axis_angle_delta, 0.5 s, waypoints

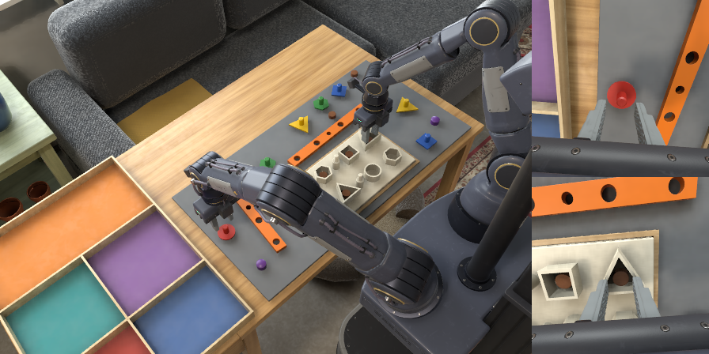R 442 -141 61, 0 0 -100, 0 -100 0, 31. L 500 362 78, 0 0 -100, 0 -100 0, 36. Base. Camera -159 672 1233, 48 -34 -81, -65 -75 -7

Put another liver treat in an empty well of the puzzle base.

right position: 1.3 -0.1 2.2; rotation: 0.33 0.06 -0.94 0.3; gripper: 4.0
left position: 0.0 0.0 0.0
base: 0.0 0.0 0.0
